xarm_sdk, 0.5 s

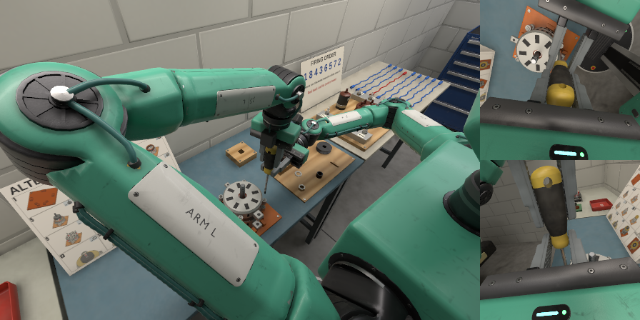R 412 48 230, -21 98 -5, 98 21 0, 26. L 411 52 272, 0 2 -100, -93 -37 -1, 31. Base. Camera 112 369 700, 57 -41 -71, -58 -82 1
right.set_servo_cartesian([412.4, 47.9, 229.7, -175.0, -86.9, 96.9])
right.set_gripper_position(204)
left.set_servo_cartesian([411.2, 52.2, 272.0, -179.7, 1.4, -68.1])
left.set_gripper_position(243)
base.move(0.0, 0.0, 0.0)

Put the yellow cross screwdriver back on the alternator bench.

right.set_servo_cartesian([412.2, 48.1, 229.8, -175.5, -86.9, 97.4])
right.set_gripper_position(0)
left.set_servo_cartesian([411.9, 52.0, 288.2, -179.7, 1.4, -68.1])
left.set_gripper_position(358)
base.move(0.0, -0.1, 0.0)
